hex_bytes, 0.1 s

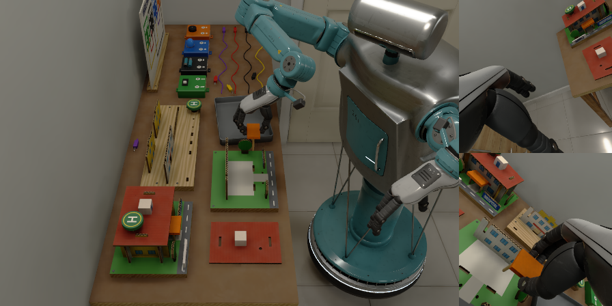R 61 803 913, 0 100 0, -100 0 1, 31, tips 15 23 124, 21 69 125, 4 69 125. L 327 689 525, 0 100 0, 92 0 39, 96, tips 15 12 123, 21 -106 124, 4 -106 125. Base. Camera 981, 0 70 71, 100 1 0

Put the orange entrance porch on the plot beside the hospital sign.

87C7908B67FC80A801D49800800800800800800800800800800800800800800800000800800800800800800800800800800800800
